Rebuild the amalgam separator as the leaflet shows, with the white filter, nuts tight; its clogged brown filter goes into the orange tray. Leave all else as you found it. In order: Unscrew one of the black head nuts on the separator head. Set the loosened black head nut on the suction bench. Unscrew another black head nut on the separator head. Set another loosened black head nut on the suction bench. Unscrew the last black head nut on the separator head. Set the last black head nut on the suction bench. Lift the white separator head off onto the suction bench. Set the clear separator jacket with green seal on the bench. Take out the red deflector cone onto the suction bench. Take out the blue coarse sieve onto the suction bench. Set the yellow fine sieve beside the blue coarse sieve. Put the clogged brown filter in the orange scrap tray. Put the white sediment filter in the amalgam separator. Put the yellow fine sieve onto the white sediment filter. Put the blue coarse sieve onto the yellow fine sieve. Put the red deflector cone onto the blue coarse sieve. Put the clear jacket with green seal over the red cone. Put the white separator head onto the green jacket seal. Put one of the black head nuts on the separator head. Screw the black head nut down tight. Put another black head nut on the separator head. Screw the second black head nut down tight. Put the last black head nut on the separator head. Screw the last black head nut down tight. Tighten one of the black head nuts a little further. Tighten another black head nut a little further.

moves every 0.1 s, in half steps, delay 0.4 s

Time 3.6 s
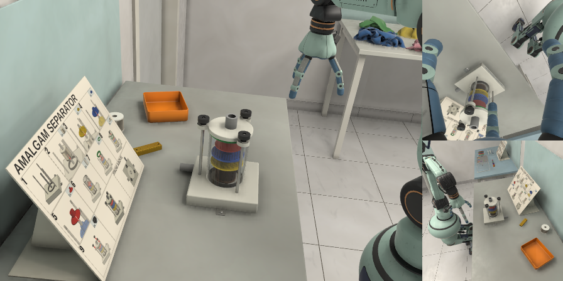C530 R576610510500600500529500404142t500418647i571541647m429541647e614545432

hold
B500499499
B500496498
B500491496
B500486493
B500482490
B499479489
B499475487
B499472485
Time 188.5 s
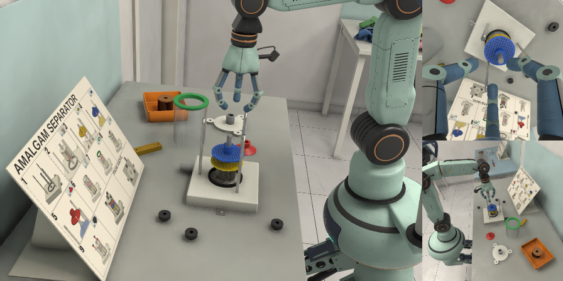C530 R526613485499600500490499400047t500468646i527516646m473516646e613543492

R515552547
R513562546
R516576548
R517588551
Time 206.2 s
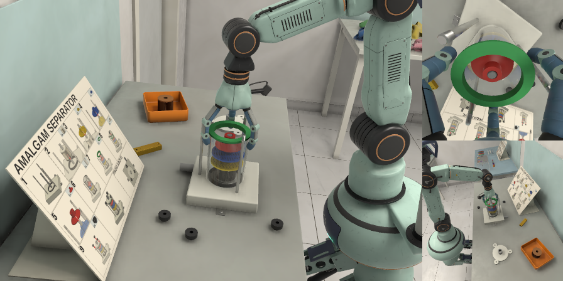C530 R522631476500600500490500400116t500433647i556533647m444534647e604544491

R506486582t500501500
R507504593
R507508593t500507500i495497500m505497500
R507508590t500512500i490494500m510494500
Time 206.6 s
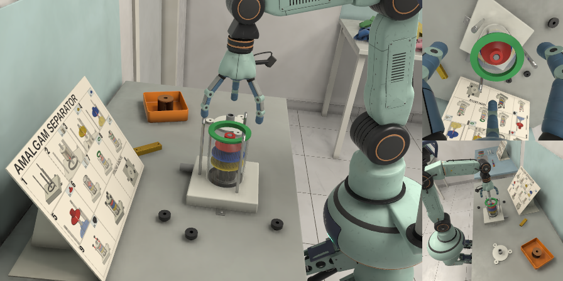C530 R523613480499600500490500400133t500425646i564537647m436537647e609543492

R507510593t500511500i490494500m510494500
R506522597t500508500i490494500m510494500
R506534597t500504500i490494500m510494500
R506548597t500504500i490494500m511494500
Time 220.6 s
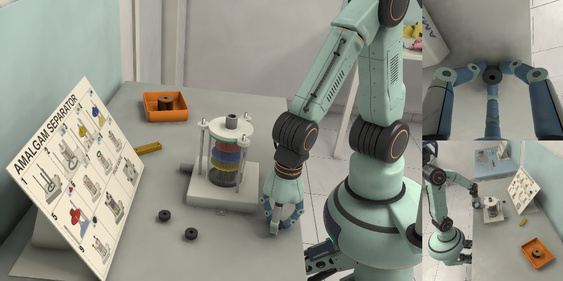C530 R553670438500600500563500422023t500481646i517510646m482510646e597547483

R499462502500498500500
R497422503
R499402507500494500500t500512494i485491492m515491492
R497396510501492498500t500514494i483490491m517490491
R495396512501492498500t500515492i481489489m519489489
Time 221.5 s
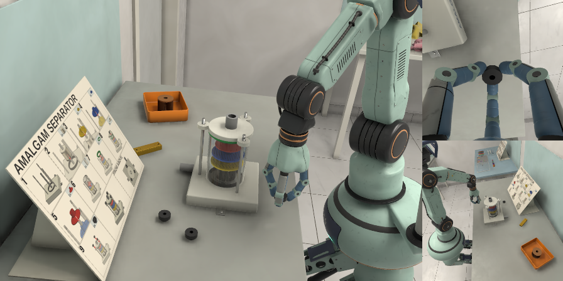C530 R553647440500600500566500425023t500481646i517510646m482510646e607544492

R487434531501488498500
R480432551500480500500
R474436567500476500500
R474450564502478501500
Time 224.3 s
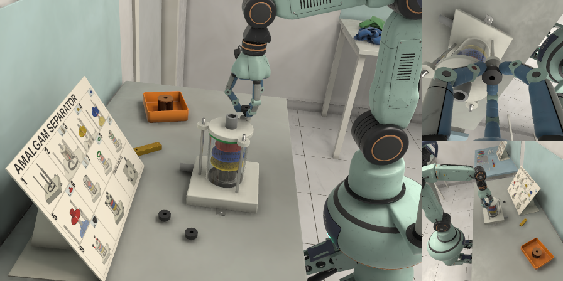C530 R533620490500600500598500481023t500481646i516510646m482510646e618542492

Rt500514494i483490491m519489489
Rt500515493i481489490m521488488
hold
R500502497500528500500
R500502497500574500500
R498504499500602500500
R498504499500608500500i480491489m520487488
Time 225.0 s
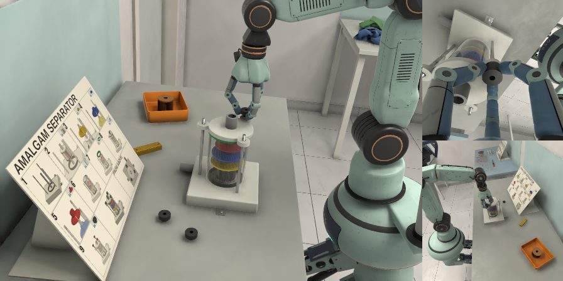C530 R533622490500600500598500481023t500481646i516509646m482510646e618542492

R498502499500610500500
R498502499500610500500
R498504499500612500500
R497504500500610500500i479492489m519486488
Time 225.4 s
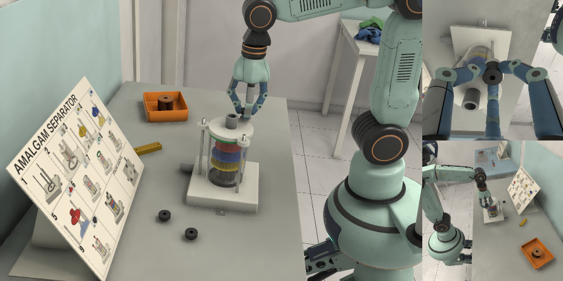C530 R533622490500600500579500439022t500482646i517508646m483511646e618542492

R497502500500610500500
R497502500500612500500
R497504500500612500500
R497504503500610500500
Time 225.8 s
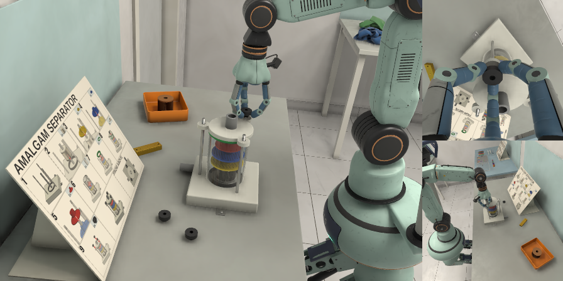C530 R533622490500600500508500400022t500482646i517508646m483511646e618542492

R497504503500612500500
R497504503500610500500
R497502503500612500500
R499502504500610500500
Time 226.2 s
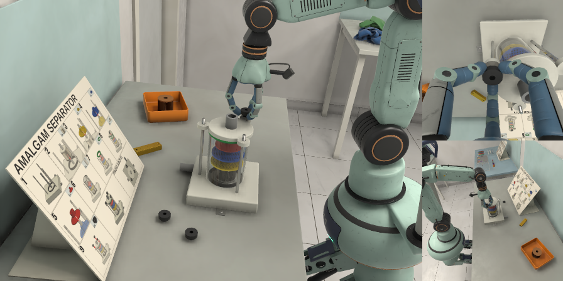C530 R533622490500600500432500427022t500481646i517509646m483510646e618542492

R499504504500610500500i479493489m519486488
R499504504502610501500
R499502504502610501500
R500502503500610500500
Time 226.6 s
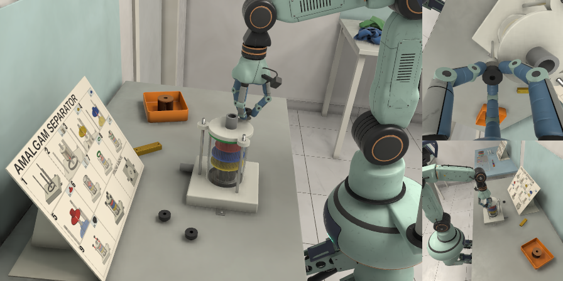C530 R533622490500600500400500503022t500481646i517509646m483510646e618542492

R502504504500610500500
R502502504500612500500
R502502501500612500500
R502504501500612500500
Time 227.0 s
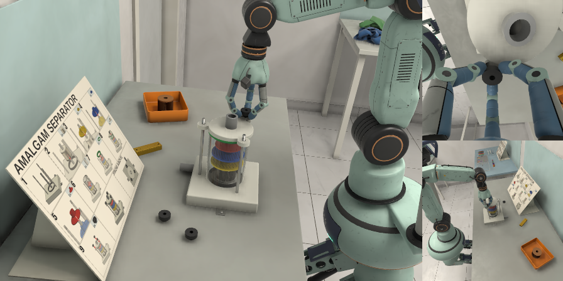C530 R533622490500600500434500576022t500481646i516509646m482510646e618542492

R502502501500610500500
R502502501500612500500
R503502500500612500500
R503502500500610500500i481493490m519488489
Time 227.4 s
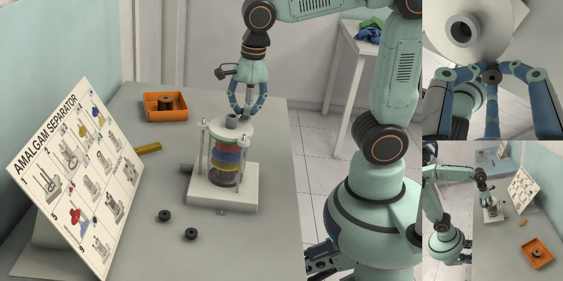C530 R532622490500600500513500599022t500481646i516509646m482509646e618542492

R501500498501582498500t500507497i490497496m509494496
R501494498501536498500t500499500i500500501m500500501
R501492498500480500500t500498500i502501500m498501500
R501494498500426500500t500496500i503502500m496502500
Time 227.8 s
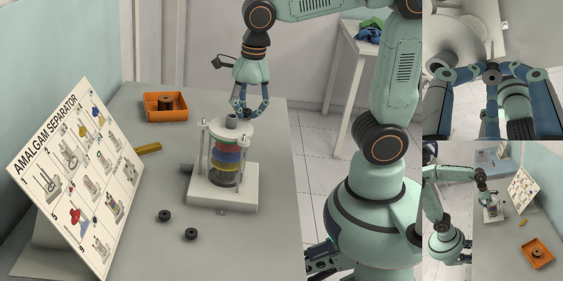C530 R532622490500600500582500558022t500481646i516509646m482509646e618542492

R501496498500398500500t500494500i506504499m495504499
R500498500500392500500t500493500
R500500500500392500500t500495500m498502500
R500500500500392500500t500498500i502501500
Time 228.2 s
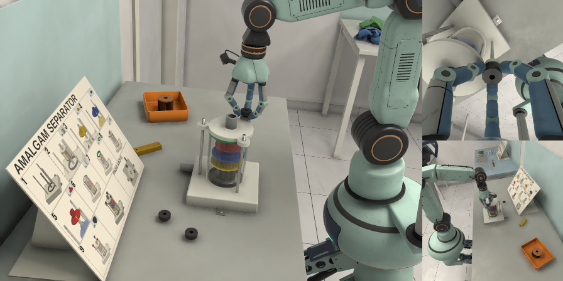C530 R533621490500600500594500533026t500479647i518510647m480510647e618542492

R500500500500392500500
R500500500500390500500t500501500
R500500500500390500500
R500500500500390500500
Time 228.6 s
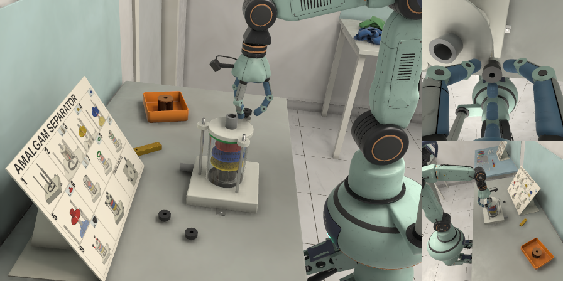C530 R533621490500600500542500591039t500472647i523514646m476514646e618542492

R500500500500392500500
R500500500500392500500
R500502500501390498500
R500502500501390498500
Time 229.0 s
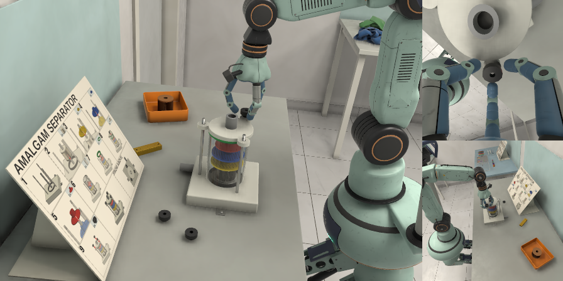C530 R533621490499600500461499592039t500472647i523514646m476514646e619542492

R500500500500392500500
R500500500500390500500
R500500500500390500500
R498500499500390500500
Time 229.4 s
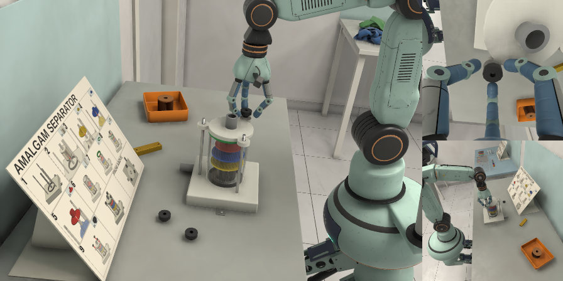C530 R533621490499600500406499533039t500473647i523514646m476514646e619542492

R499500502500390500500
R500500500501390498500
R500500500501392498500
R500500500500390500500
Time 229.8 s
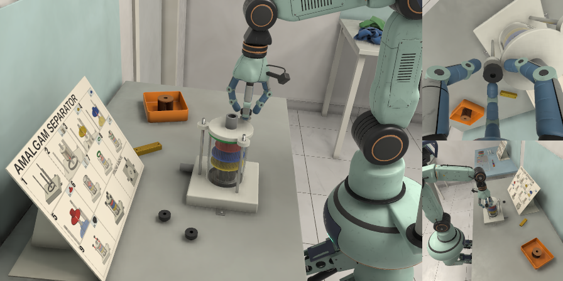C530 R533621490499600500412499452039t500473647i523514646m476514646e619542492

R500500500500392500500
R500500500500390500500
R500500500500392500500
R500500500500392500500
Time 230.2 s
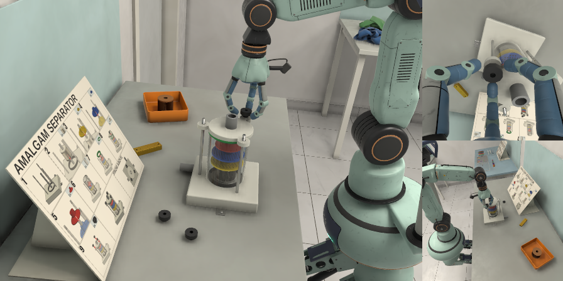C530 R533621490500600500477500403039t500473647i523514646m476514646e618542492

R500500500500390500500
R500500500500392500500t500501500
R500500500500420500500t500505500i496498500m504498500
R500500500500462500500
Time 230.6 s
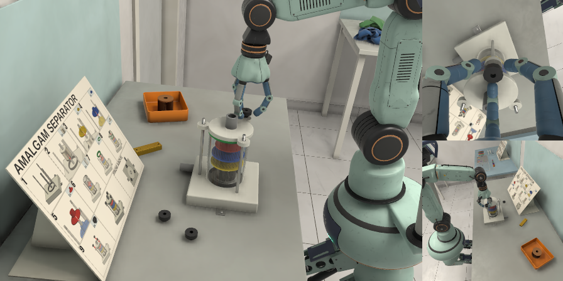C530 R533621490500600500556500417039t500473647i523514646m476514646e618542492

Rt500505500i496498500
Rt500505500i496497500m504498500
Rt500505500i496497500m504498500
Rt500505500
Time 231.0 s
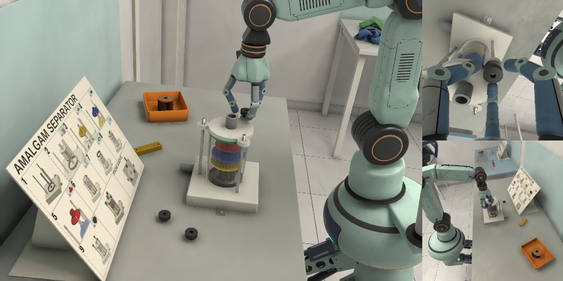C530 R533621490500600500597500478037t500474647i523514646m477513646e618542492

Rt500502500i499499500m501499500
R502500501500528500500t500507497i491495496m509495496
R502500501500574500500t500513493i484491491m516491491
R500500500500602500500t500517491i480489488m520488488
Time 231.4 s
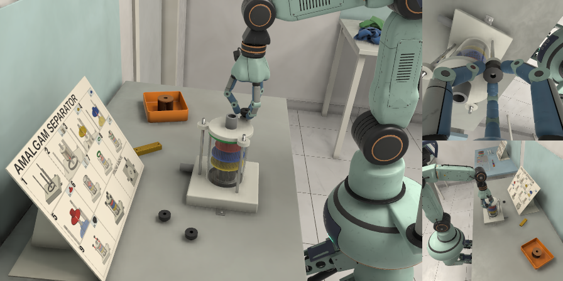C530 R532621490500600500598500481026t500480647i518511647m481511647e618542492

R501500498500608500500
R501498498500608500500
R501498498500610500500m518489490
R500498500500610500500m518490490
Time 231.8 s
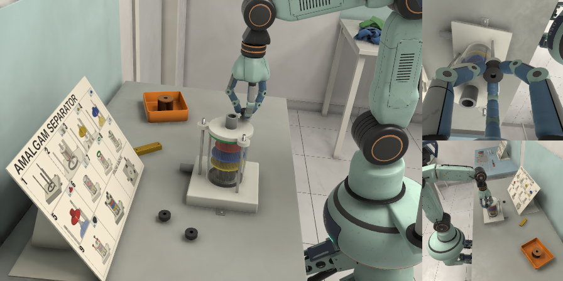C530 R533621490500600500585500447023t500481647i517510646m482510646e618542492

R500498500500608500500
R498498499500610500500
R498498499500610500500
R498500499500610500500
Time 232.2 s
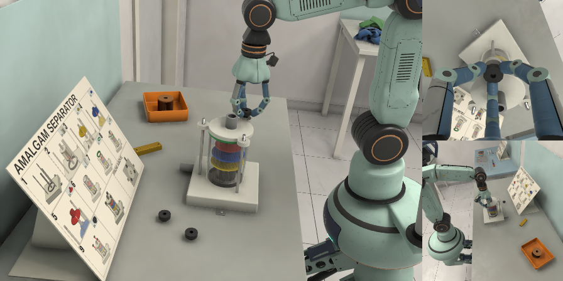C530 R533621490500600500518500402023t500481646i517510646m483509646e618542492

R498498499500610500500
R498498499500610500500
R498500499500608500500
R498498499502608501500
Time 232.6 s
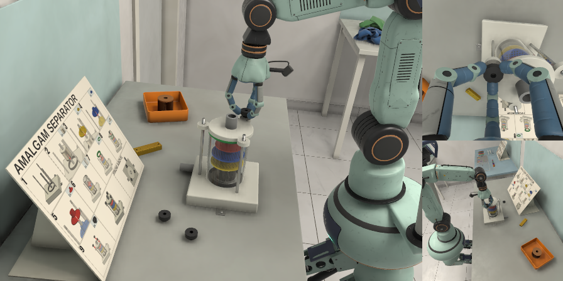C530 R533621490500600500439500420023t500481646i517509646m483510646e618542492

R497498500502610501500
R497500500499612502500
R497498500499608502500
R497498500500610500500
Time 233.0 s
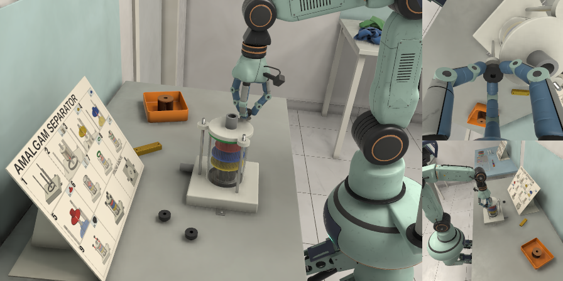C530 R533621490500600500400500491023t500481646i517509646m483509646e618542492

R499498502500610500500
R499498502502610501500
R499498502502610501500
R499498502500610500500
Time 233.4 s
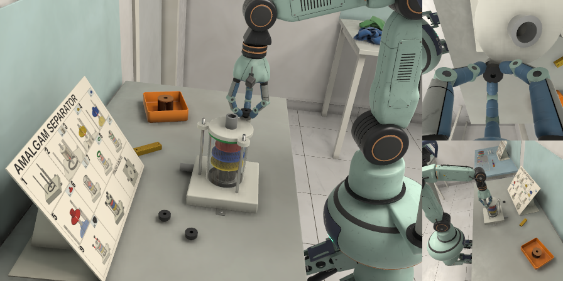C530 R533621490500600500427500568023t500481646i517509646m483509646e618542492

R499500502500608500500
R499500502500610500500
R500498503500608500500
R500498503500610500500
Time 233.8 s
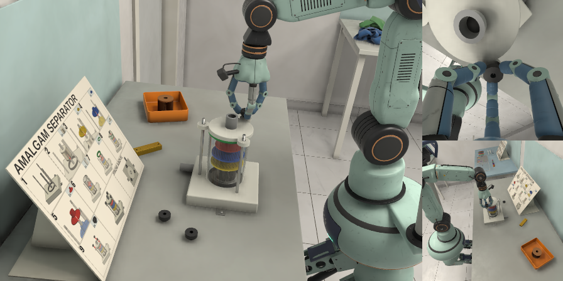C530 R533621490500600500502500600023t500481646i517509646m483509646e618542492

R500500503500610500500t500515492m517492491
R500498503500580500500t500507497i491495496m509496497
R502498501501534498500t500499500i501500500m500500501
R502500501501478498500t500498500i502501500m498501500
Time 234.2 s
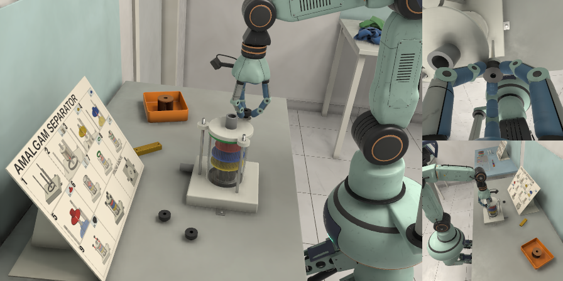C530 R533621490500600500575500566023t500481646i517509646m483509646e618542492

R500500500500426500500t500496500i504502500m497502499
R500500500500398500500t500493500i506503500m495504499
R500500500500392500500i506504500m495505500
R500500500500390500500t500496500i503502500m497503501
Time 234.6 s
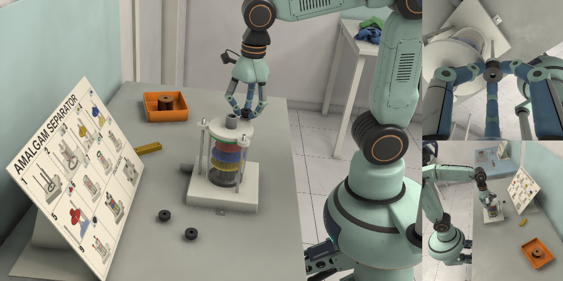C530 R533621490500600500596500527025t500479647i518510646m481510647e618542492

R500500500500392500500
R500500500500390500500
R500500500500392500500
R500500500500392500500
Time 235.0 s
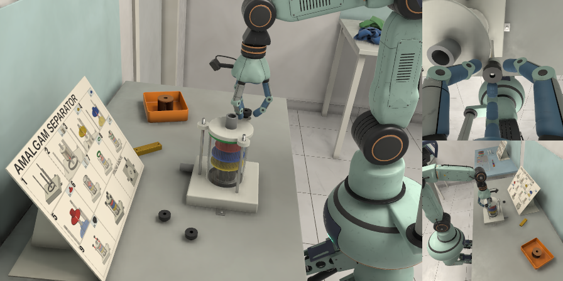C530 R533621490500600500551500586038t500473647i523513646m476513646e618542492

R500500500500392500500
R500500500498392499500
R500500500498390499500
R499500502500392500500
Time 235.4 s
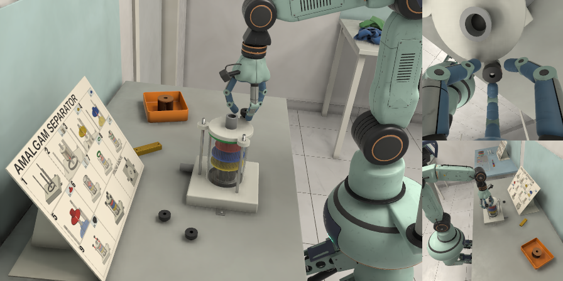C530 R533621490500600501471499596039t500472647i524514646m476514647e618542492

R500500500500392500500
R500500500500390500500
R500500500500392500500
R500500500500390500500
